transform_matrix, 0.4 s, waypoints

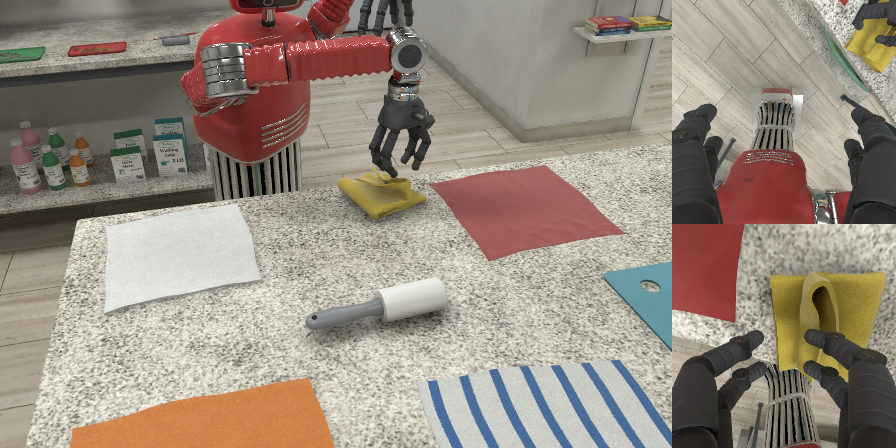R 608 -248 942, -1 -1 -100, -42 -91 2, 39, tips 18 -27 147, 18 28 147, -18 28 147, -18 -27 147. L 469 -58 1152, 0 0 -100, 0 -100 0, 126, tips 18 74 147, 18 -74 147, -18 -74 147, -18 74 147. Camera 1117 -1266 1549, -46 70 -55, 84 54 -2
right matrix: 0.908 -0.419 -0.007 0.608 -0.419 -0.908 -0.015 -0.248 0.000 0.017 -1.000 0.942; gripper: 0.039; thumb: 0.018 -0.027 0.147; index: 0.018 0.028 0.147; middle: -0.018 0.028 0.147; ring: -0.018 -0.027 0.147
left matrix: 1.000 0.001 -0.002 0.469 0.001 -1.000 0.000 -0.058 -0.002 0.000 -1.000 1.152; gripper: 0.126; thumb: 0.018 0.074 0.147; index: 0.018 -0.074 0.147; middle: -0.018 -0.074 0.147; ring: -0.018 0.074 0.147

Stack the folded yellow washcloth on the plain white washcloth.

right matrix: 0.890 -0.455 0.040 0.592 -0.456 -0.886 0.082 -0.285 -0.002 -0.092 -0.996 0.967; gripper: 0.046; thumb: 0.018 -0.031 0.147; index: 0.018 0.031 0.147; middle: -0.018 0.031 0.147; ring: -0.018 -0.031 0.147
left matrix: 1.000 0.001 -0.001 0.468 0.001 -1.000 0.000 -0.057 -0.001 0.000 -1.000 1.153
